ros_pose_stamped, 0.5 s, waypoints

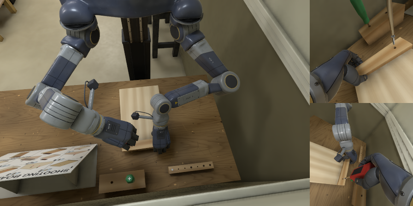R 501 -72 271, -4 -2 -100, 26 97 -3, 35, tips 15 20 124, 22 71 126, 4 70 126, -12 69 122, -28 65 110. L 491 49 56, -8 -3 -100, -100 1 8, 33, tips 14 -22 124, 20 -70 125, 3 -70 125, -13 -70 121, -27 -66 109. Base. Camera 669 5 819, -46 7 -89, 11 99 2
right_pose: {position: {x: 0.5009, y: -0.0718, z: 0.2713}, orientation: {x: -0.131, y: -0.991, z: 0.015, w: 0.019}}
right_gripper: {position: 0.0352}
right_thumb: {thumb_x: 0.0151, thumb_y: 0.0201, thumb_z: 0.1243}
right_index: {index_x: 0.0222, index_y: 0.0707, index_z: 0.1258}
right_middle: {middle_x: 0.0041, middle_y: 0.0699, middle_z: 0.1258}
right_ring: {ring_x: -0.0121, ring_y: 0.0688, ring_z: 0.1219}
right_little: {little_x: -0.0275, little_y: 0.0652, little_z: 0.1095}
left_pose: {position: {x: 0.4913, y: 0.0486, z: 0.0563}, orientation: {x: 0.702, y: -0.710, z: -0.017, w: 0.042}}
left_gripper: {position: 0.0333}
left_thumb: {thumb_x: 0.0143, thumb_y: -0.0218, thumb_z: 0.1243}
left_index: {index_x: 0.0198, index_y: -0.0701, index_z: 0.1252}
left_middle: {middle_x: 0.0031, middle_y: -0.0701, middle_z: 0.1251}
left_ring: {ring_x: -0.0130, ring_y: -0.0700, ring_z: 0.1212}
left_little: {little_x: -0.0271, little_y: -0.0661, little_z: 0.1093}
base: {forward: 0.0000, left: 0.0000, turn_left: 0.000}

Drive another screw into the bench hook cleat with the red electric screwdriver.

right_pose: {position: {x: 0.5002, y: -0.0720, z: 0.2653}, orientation: {x: -0.132, y: -0.991, z: 0.014, w: 0.018}}
right_gripper: {position: 0.0204}
right_thumb: {thumb_x: 0.0193, thumb_y: 0.0661, thumb_z: 0.1043}
right_index: {index_x: 0.0205, index_y: 0.0446, index_z: 0.1168}
right_middle: {middle_x: 0.0042, middle_y: 0.0544, middle_z: 0.1198}
right_ring: {ring_x: -0.0119, ring_y: 0.0602, ring_z: 0.1190}
right_little: {little_x: -0.0275, little_y: 0.0651, little_z: 0.1095}
left_pose: {position: {x: 0.4910, y: 0.0489, z: 0.0547}, orientation: {x: 0.703, y: -0.710, z: -0.018, w: 0.043}}
left_gripper: {position: 0.0184}
left_thumb: {thumb_x: 0.0182, thumb_y: -0.0659, thumb_z: 0.1052}
left_index: {index_x: 0.0200, index_y: -0.0428, index_z: 0.1147}
left_middle: {middle_x: 0.0047, middle_y: -0.0553, middle_z: 0.1198}
left_ring: {ring_x: -0.0126, ring_y: -0.0658, ring_z: 0.1202}
left_little: {little_x: -0.0279, little_y: -0.0664, little_z: 0.1093}
